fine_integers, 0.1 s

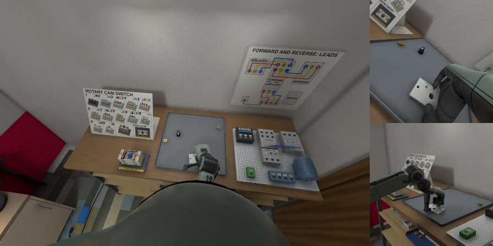R 490 14 -1, 4 1 -100, 98 20 4, 30, tips 21 22 132, 22 90 132, 8 54 76, -13 52 68. Base. Camera 104 15 833, 60 13 -79, 21 -98 0
49048,1450,-109,19645,24172,494,3022,2058,2232,13197,2166,8951,13241,792,5377,7612,-1338,5193,6768,0,0,0

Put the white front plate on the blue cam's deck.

48943,1430,-5,19650,24176,489,1527,2129,3009,12973,2252,8327,13071,793,5379,7602,-1336,5202,6771,-2,-3,0
